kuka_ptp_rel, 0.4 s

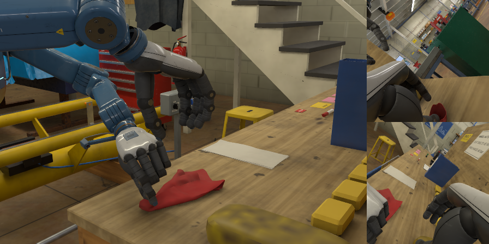R joints 117 80 -114 82 125 -55 -44, 741 -624 1121, 15 10 -98, 79 58 18, 50, tips 21 31 176, 30 102 178, 6 102 177, -18 103 172, -39 106 155. L joints 66 -14 -87 64 37 -24 14, 690 -523 903, 35 -39 -85, -14 88 -46, 19, tips 21 -38 176, 22 -95 178, 9 -62 105, -14 -57 93, -30 -55 84. Torso joints 381. Camera 681 -1382 1345, 10 96 -28, 99 -11 -1

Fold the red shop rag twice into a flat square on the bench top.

L: PTP_REL {A1 0.20, A2 -0.23, A3 -0.01, A4 -0.26, A5 0.26, A6 0.00, A7 -0.08}
L: GRIP(18.8)
